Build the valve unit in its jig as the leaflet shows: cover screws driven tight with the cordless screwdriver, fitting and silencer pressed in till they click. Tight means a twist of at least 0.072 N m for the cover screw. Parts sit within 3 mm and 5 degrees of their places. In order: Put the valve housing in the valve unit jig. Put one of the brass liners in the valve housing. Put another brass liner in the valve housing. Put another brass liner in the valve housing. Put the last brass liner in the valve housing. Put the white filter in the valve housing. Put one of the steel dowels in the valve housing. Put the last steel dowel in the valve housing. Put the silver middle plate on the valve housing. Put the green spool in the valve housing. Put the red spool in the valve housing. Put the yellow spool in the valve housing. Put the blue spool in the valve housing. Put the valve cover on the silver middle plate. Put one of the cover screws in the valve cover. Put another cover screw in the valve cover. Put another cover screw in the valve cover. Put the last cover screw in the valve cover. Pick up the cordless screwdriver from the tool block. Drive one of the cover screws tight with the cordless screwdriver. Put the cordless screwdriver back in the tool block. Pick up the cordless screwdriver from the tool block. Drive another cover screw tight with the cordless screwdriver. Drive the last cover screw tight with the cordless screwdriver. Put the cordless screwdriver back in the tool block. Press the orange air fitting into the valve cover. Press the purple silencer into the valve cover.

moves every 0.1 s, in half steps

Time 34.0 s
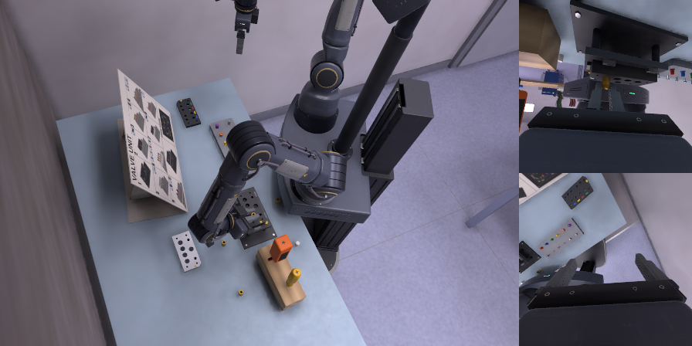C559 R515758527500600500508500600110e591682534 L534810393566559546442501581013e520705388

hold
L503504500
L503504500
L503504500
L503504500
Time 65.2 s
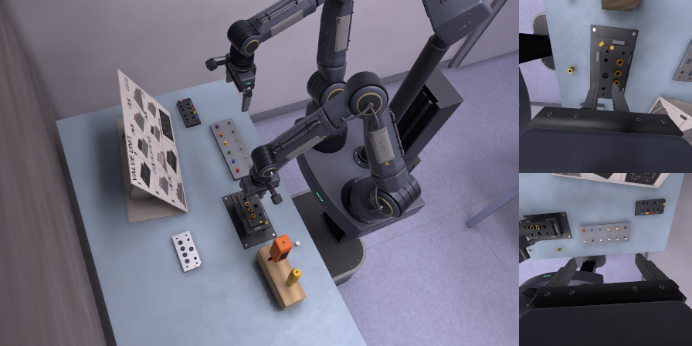C559 R513758468500600500458500591110e576682511 L535805406500600500409500458024e588694423

L584496541
L586504543500500500503
L575524536
L561546528500500500500
L542564516
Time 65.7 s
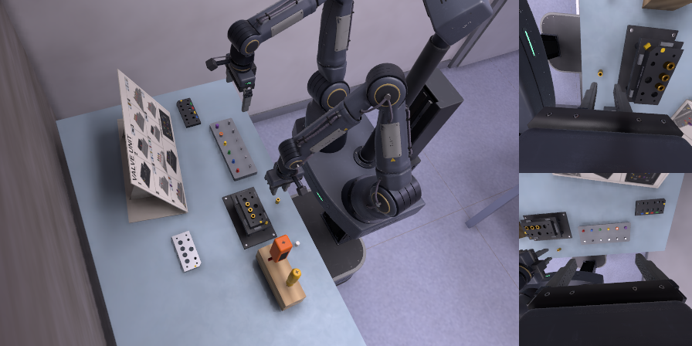C559 R513758468500600500458500591110e576682511 L554812415500600500409499459030e600690428

L523570507
L511554502
L507534501
L503514500
hold
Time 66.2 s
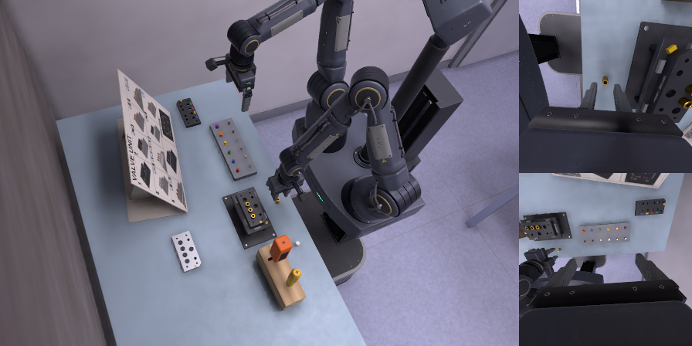C559 R513758468500600500458500591110e576682511 L556822416500600500409500459030e591695429

L501500499
hold
hold
L503506500
L503516500
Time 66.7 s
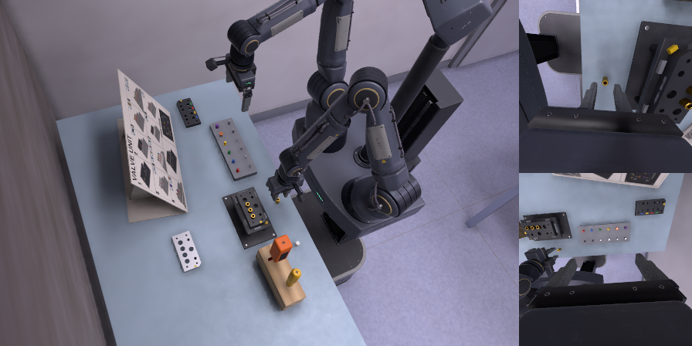C559 R513758468500600500458500591110e576682511 L556823416500600500409500458030e591695428

L501528501
L501536501
L501534501
L501524501
hold
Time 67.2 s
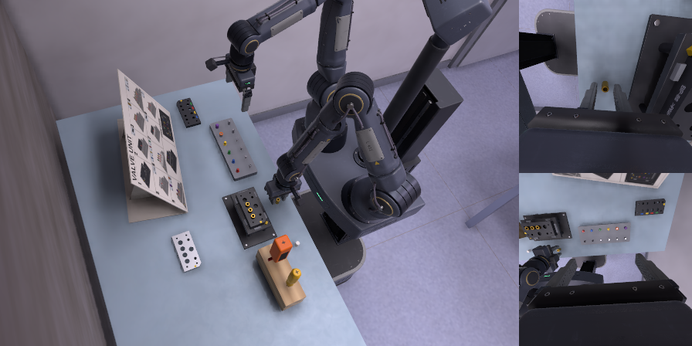C559 R513758468500600500458500591110e576682511 L555831416500600500409500458030e583700428

L503502500
hold
hold
L503500500500500500476
hold
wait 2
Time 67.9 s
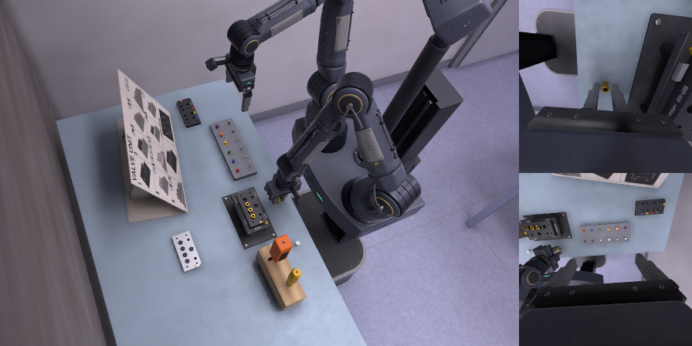C559 R513758468500600500458500591110e576682511 L555832417500600500409500459015e583700428

hold
hold
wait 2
L501490499
L501478499
L501460499
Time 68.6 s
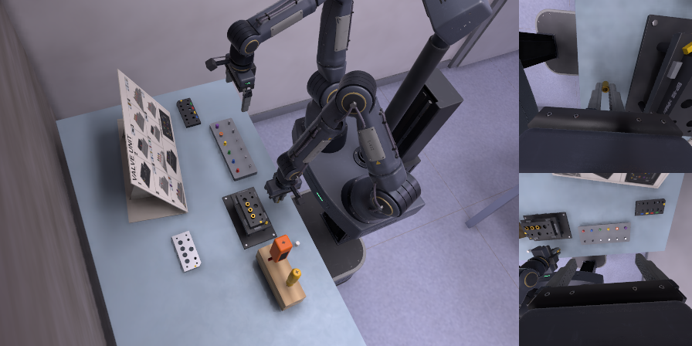C559 R513758468500600500458500591110e576682511 L555829416500600500409500459013e585699428

L500444497
L497426494
L491418492
L475422488
L457430485e524488500
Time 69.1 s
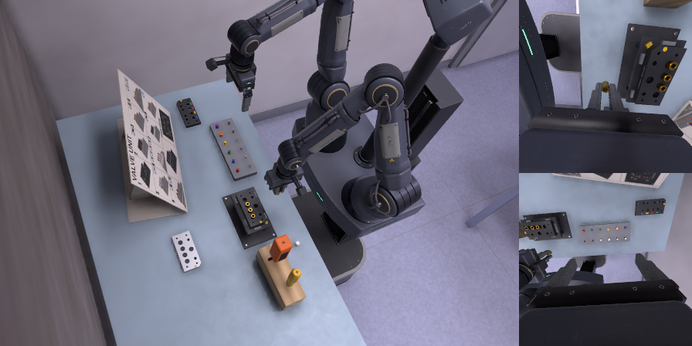C559 R513758468500600500458500591110e576682511 L551809415500600500409500458013e599691428

L434454481e486506501
L420480478
L414494473
L418502474
L437512478
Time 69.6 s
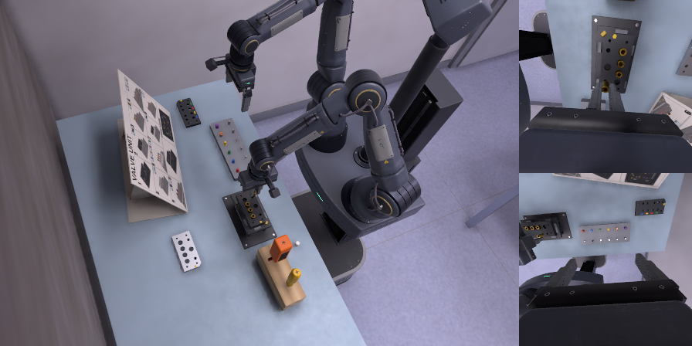C559 R513758468500600500458500591110e576682511 L530805409500600500409500459013e589695426

L455520484
L476522491
L494518497
L503510500
hold
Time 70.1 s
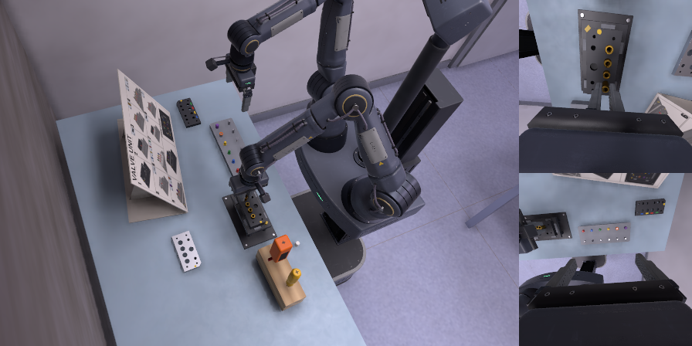C559 R513758468500600500458500591110e576682511 L525810407500600500409500459013e582700425

L503500500
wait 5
L501500499
L501502499
L500504500
hold
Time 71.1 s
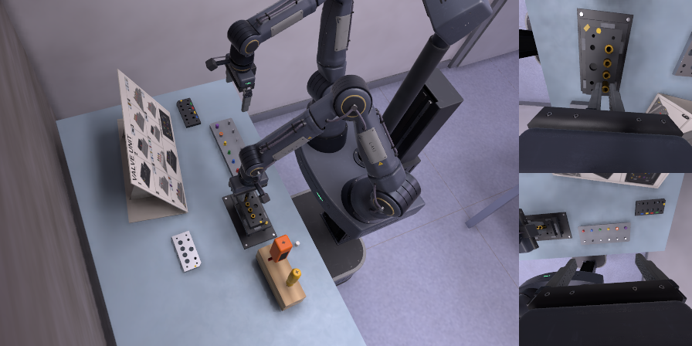C559 R513758468500600500458500591110e576682511 L525811407500600500409500459013e581700425

L503502500
L504502498
L504504498
L501504499
L501504499
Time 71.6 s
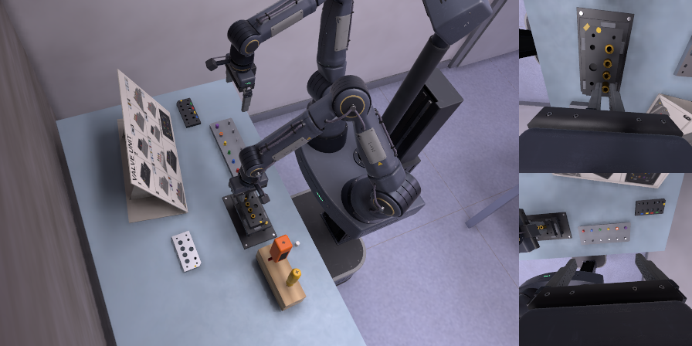C559 R513758468500600500458500591110e576682511 L525812407500600500409500459013e581701425

L501504499
L503504500
L503504500
hold
L503502500
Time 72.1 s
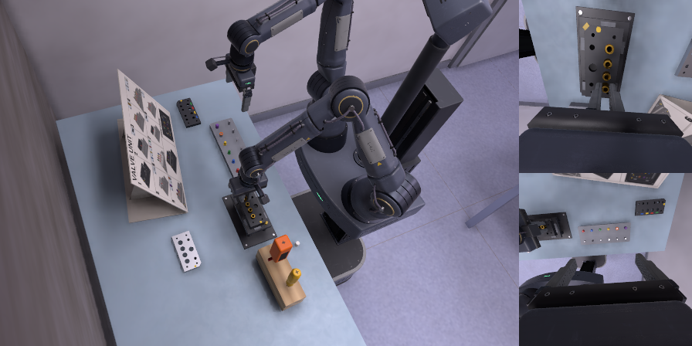C559 R513758468500600500458500591110e576682511 L525813407500600500409500459013e580701426

L503504500
L504504498
L503502497
L501502499
hold
hold
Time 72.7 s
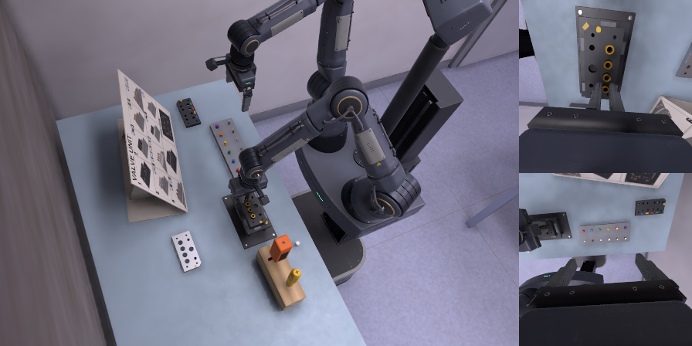C559 R513758468500600500458500591110e576682511 L525814407500600500409500459013e579702425

L501498499
hold
hold
hold
L503498500500500500514
L503498500500500500511
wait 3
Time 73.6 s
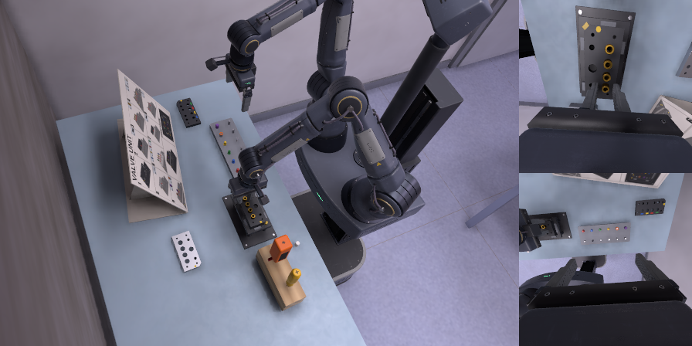C559 R513758468500600500458500591110e576682511 L525814407500600500409500459025e580702425

hold
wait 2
L503490497
L504478498
L510460498500504500500
L518452495500508500504
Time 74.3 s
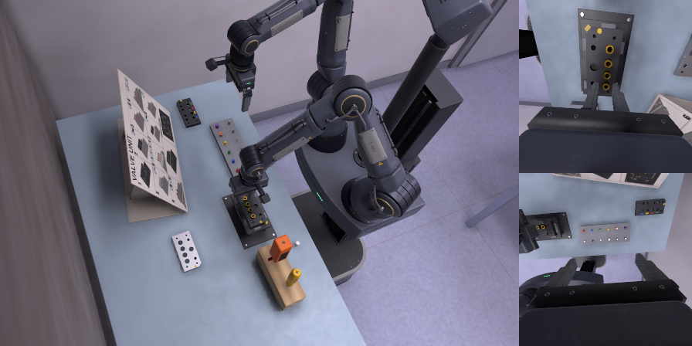C559 R513758468500600500458500591110e576682511 L526810407500600500409500459024e582699425

L527462494500520500500
L535482494500530500500
L539496492500534500500
L543500491500536500500
L545500489500536500500
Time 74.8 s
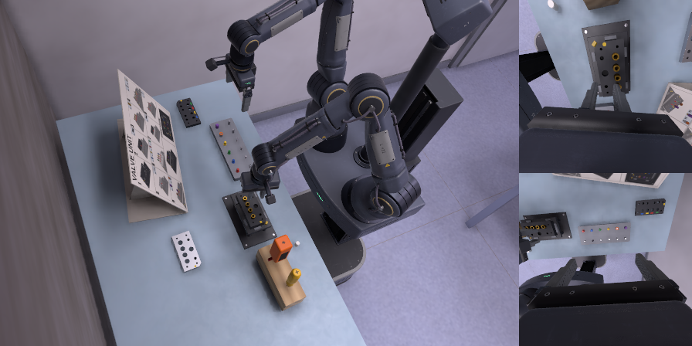C559 R513758468500600500458500591110e576682511 L534805406500600500401500484028e589692420

L545500489500536500500
L543500488500536500500
L542500489500536500504
L542502489500536500500
L545502487500536500500
